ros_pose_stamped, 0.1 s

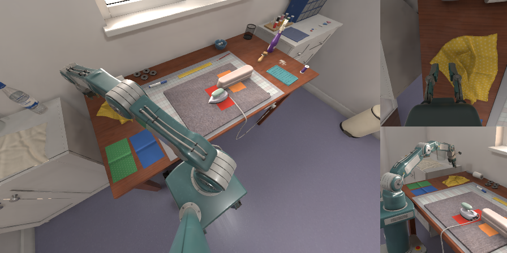R 711 313 114, 33 12 -94, 8 -99 -10, 20. Base. Camera -2 121 665, 41 -26 -87, -54 -84 0
pose: {position: {x: 0.7112, y: 0.3133, z: 0.1138}, orientation: {x: -0.984, y: -0.033, z: -0.167, w: 0.055}}
gripper: {position: 0.0197}
base: {forward: 0.0000, left: 0.0000, turn_left: 0.000}

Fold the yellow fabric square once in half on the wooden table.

pose: {position: {x: 0.6964, y: 0.3434, z: 0.0817}, orientation: {x: -0.985, y: -0.064, z: -0.155, w: 0.029}}
base: {forward: -0.0002, left: 0.0000, turn_left: 0.000}
